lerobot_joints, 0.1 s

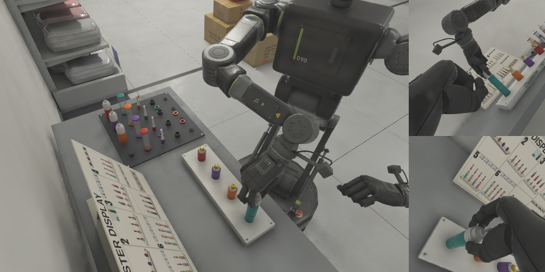R joints 86 -1 -92 76 47 -94 100, 538 65 135, 0 0 -100, 92 -40 0, 22, tips 15 27 125, 25 63 126, 6 65 125, -10 42 56, -22 42 51. L joints 13 82 -50 111 29 38 19, 388 250 117, 55 -57 -61, -25 58 -77, 0, tips 35 -65 102, 21 -42 64, 6 -40 64, -10 -38 59, -22 -37 55. Torso joints 277. Base. Camera 916 160 741, -57 -40 -72, -59 80 2
{"right_j1.pos": 86.0, "right_j2.pos": -0.5, "right_j3.pos": -91.6, "right_j4.pos": 76.5, "right_j5.pos": 47.3, "right_j6.pos": -93.8, "right_j7.pos": 100.5, "right_grip.pos": 23, "right_thumb_x.pos": 14.9, "right_thumb_y.pos": 26.9, "right_thumb_z.pos": 124.7, "right_index_x.pos": 24.6, "right_index_y.pos": 63.3, "right_index_z.pos": 125.7, "right_middle_x.pos": 6.0, "right_middle_y.pos": 64.8, "right_middle_z.pos": 125.0, "right_ring_x.pos": -10.4, "right_ring_y.pos": 42.0, "right_ring_z.pos": 56.5, "right_little_x.pos": -21.7, "right_little_y.pos": 41.7, "right_little_z.pos": 51.1, "left_j1.pos": 12.8, "left_j2.pos": 82.3, "left_j3.pos": -50.4, "left_j4.pos": 110.6, "left_j5.pos": 28.7, "left_j6.pos": 38.2, "left_j7.pos": 19.0, "left_grip.pos": 0, "left_thumb_x.pos": 34.8, "left_thumb_y.pos": -65.1, "left_thumb_z.pos": 102.2, "left_index_x.pos": 20.7, "left_index_y.pos": -42.2, "left_index_z.pos": 63.7, "left_middle_x.pos": 5.8, "left_middle_y.pos": -39.8, "left_middle_z.pos": 64.2, "left_ring_x.pos": -9.9, "left_ring_y.pos": -37.7, "left_ring_z.pos": 58.8, "left_little_x.pos": -22.1, "left_little_y.pos": -37.4, "left_little_z.pos": 54.9, "t1.pos": 277.4, "forward.pos": 0.0, "left.pos": 0.0, "turn_left.pos": 0.0}

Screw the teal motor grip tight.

{"right_j1.pos": 86.2, "right_j2.pos": -7.4, "right_j3.pos": -91.3, "right_j4.pos": 65.7, "right_j5.pos": 50.6, "right_j6.pos": -102.6, "right_j7.pos": 113.3, "right_grip.pos": 8, "right_thumb_x.pos": 17.1, "right_thumb_y.pos": 43.8, "right_thumb_z.pos": 120.4, "right_index_x.pos": 22.2, "right_index_y.pos": 54.1, "right_index_z.pos": 123.5, "right_middle_x.pos": 6.4, "right_middle_y.pos": 58.2, "right_middle_z.pos": 122.2, "right_ring_x.pos": -10.6, "right_ring_y.pos": 42.3, "right_ring_z.pos": 56.3, "right_little_x.pos": -21.2, "right_little_y.pos": 41.5, "right_little_z.pos": 51.5, "left_j1.pos": 12.8, "left_j2.pos": 82.4, "left_j3.pos": -50.3, "left_j4.pos": 110.8, "left_j5.pos": 28.8, "left_j6.pos": 38.2, "left_j7.pos": 18.9, "left_grip.pos": 0, "left_thumb_x.pos": 34.7, "left_thumb_y.pos": -64.9, "left_thumb_z.pos": 101.4, "left_index_x.pos": 20.8, "left_index_y.pos": -42.1, "left_index_z.pos": 63.7, "left_middle_x.pos": 5.8, "left_middle_y.pos": -39.8, "left_middle_z.pos": 64.1, "left_ring_x.pos": -10.0, "left_ring_y.pos": -37.7, "left_ring_z.pos": 58.7, "left_little_x.pos": -21.7, "left_little_y.pos": -37.1, "left_little_z.pos": 54.9, "t1.pos": 277.1, "forward.pos": -0.1, "left.pos": -0.1, "turn_left.pos": 0.0}
